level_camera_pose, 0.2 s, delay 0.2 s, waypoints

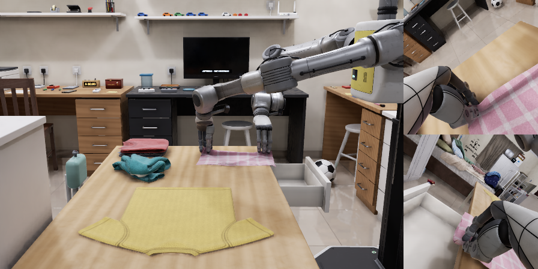R 258 437 1540, -2 97 -25, -7 -25 -97, 0, tips 18 46 133, 25 59 135, 7 58 134, -11 55 132. L 25 437 1542, 0 98 -20, 1 -20 -98, 0, tips 18 -46 133, 25 -59 135, 6 -58 135, -11 -54 131. Base. Camera 1222, 0 24 97, 100 0 0
R565609635498597475493475403000t500500500i500500500m500500500r500500500 L506609636500598480501480402000t500500500i500500500m500500500r500500500 B500500500

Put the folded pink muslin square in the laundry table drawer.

R564610636498597475493475404000t500510497i498492497m500498499 L506610637500598478501478402000t500491497i498507497m500503499 B501500500
